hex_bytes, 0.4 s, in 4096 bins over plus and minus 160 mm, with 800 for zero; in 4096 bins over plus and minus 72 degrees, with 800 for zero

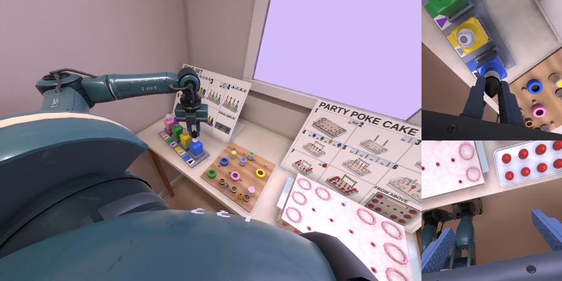R 451 241 -89, 0 100 0, 79 0 -62, 110. L -66 386 414, 0 100 -1, 100 0 -2, 20. Base. Head 38 46. Camera 534, 0 72 69, 100 0 0

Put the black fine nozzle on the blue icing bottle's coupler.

8008008008008008000007FD8038168017FF83ADC9800800800800800
